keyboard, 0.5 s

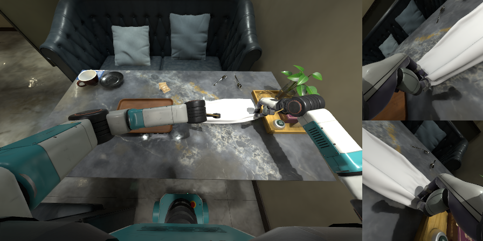R 400 519 365, 0 100 -1, -6 1 100, 0, tips 16 40 121, 23 56 121, 6 55 123, -8 29 64, -17 31 57. L 56 520 343, 0 100 0, 7 0 -100, 0, tips 18 -43 120, 24 -56 122, 6 -53 122, -8 -29 64, -17 -31 57. Camera 563, 0 85 53, 100 0 0

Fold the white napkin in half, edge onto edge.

R> a1 r14 w11 L> r14 w10
